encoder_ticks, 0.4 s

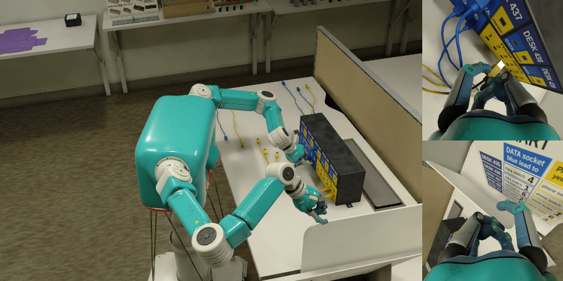R joints 65 78 -38 117 -112 82 53, 532 -337 1025, 64 0 -77, -77 0 -64, 0, tips 0 16 96, 19 0 123, 0 -16 72, -18 0 123. L joints 68 38 -66 111 37 -103 -78, 512 164 838, 56 25 -79, 72 34 61, 0, tips 0 -17 96, 12 0 121, 0 16 69, -12 0 122. Torso joints 359. Base. Camera 369 -1323 2014, -14 80 -58, 99 13 -7
2782,2936,1618,3385,775,2982,2653,0,0,16,96,19,0,123,0,-16,72,-18,0,123,2819,2485,1294,3314,2466,874,1166,0,0,-17,96,12,0,121,0,16,69,-12,0,122,359,0,0,2048

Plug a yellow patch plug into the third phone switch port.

2782,2936,1618,3385,775,2982,2653,0,0,24,85,18,0,123,0,-17,77,-18,0,123,2785,2380,1236,3128,2395,953,1199,0,0,-23,85,-2,0,114,0,16,76,1,0,115,359,0,0,2048
